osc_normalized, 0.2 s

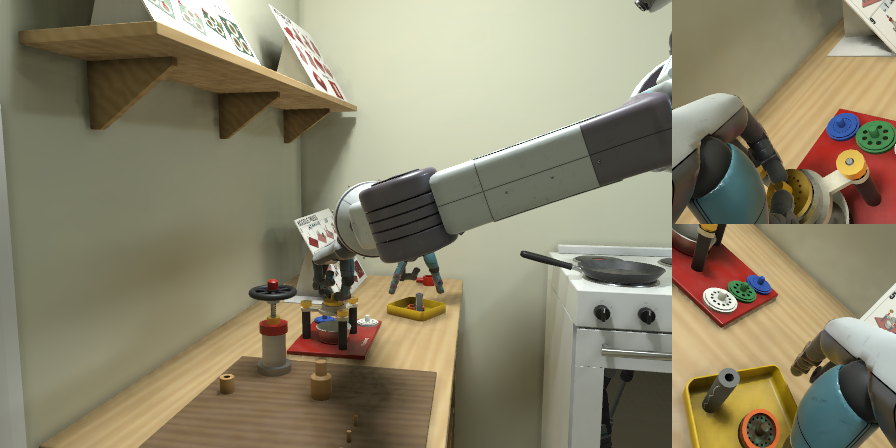R 658 -488 71, 0 0 -100, 92 40 0, 85, tips 22 -14 152, 21 129 153, 9 55 93. L 781 -129 114, 6 -3 -100, -93 36 -7, 1, tips 25 -41 133, 27 -69 135, 9 -56 78. Base. Camera 281 1089 457, 37 -92 -12, -93 -37 -1

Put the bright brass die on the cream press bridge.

[0.000, 0.000, 0.000, 0.000, 0.000, 0.000, -0.43, 0.000, 0.000, 0.000, 0.000, 0.000, 0.000, 0.000, 0.000, 0.000, 0.000, 0.003, -0.007, 0.000, 0.000, 0.000, 1.00, 0.000, 0.000, 0.000, 0.000, 0.000, 0.000, 0.000, 0.000, 0.000, 0.000, 0.000, 0.000]
